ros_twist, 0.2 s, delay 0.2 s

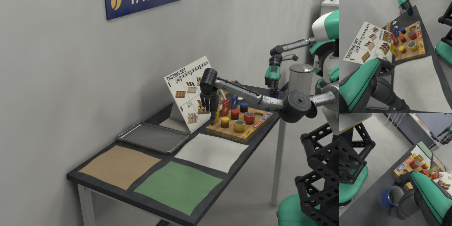R 296 -272 911, 0 0 -100, 17 98 0, 49, tips 15 13 124, 24 77 125, 6 77 125, -10 42 56, -22 42 51. L 595 307 1022, 0 0 -100, 0 100 0, 96, tips 15 12 123, 21 -106 124, 4 -106 125, -13 -107 122, -28 -104 102. Base. Camera 522 1688 1676, 16 -89 -42, -99 -17 -3

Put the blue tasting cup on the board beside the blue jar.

right_twist: {linear: {x: 0.096, y: 0.173, z: -0.008}, angular: {x: 0.00, y: 0.00, z: 0.00}}
right_gripper: {position: 0.034}
right_thumb: {thumb_x: 0.000, thumb_y: 0.000, thumb_z: 0.000}
right_index: {index_x: 0.000, index_y: 0.000, index_z: 0.000}
right_middle: {middle_x: 0.000, middle_y: 0.000, middle_z: 0.000}
right_ring: {ring_x: 0.000, ring_y: 0.000, ring_z: 0.000}
right_little: {little_x: 0.000, little_y: 0.000, little_z: 0.000}
left_twist: {linear: {x: 0.000, y: 0.000, z: 0.000}, angular: {x: 0.00, y: 0.00, z: 0.00}}
left_gripper: {position: 0.096}
left_thumb: {thumb_x: 0.000, thumb_y: 0.000, thumb_z: 0.000}
left_index: {index_x: 0.000, index_y: 0.000, index_z: 0.000}
left_middle: {middle_x: 0.000, middle_y: 0.000, middle_z: 0.000}
left_ring: {ring_x: 0.000, ring_y: 0.000, ring_z: 0.000}
left_little: {little_x: 0.000, little_y: 0.000, little_z: 0.000}
cmd_vel: {linear: {x: 0.000, y: 0.000}, angular: {z: 0.00}}
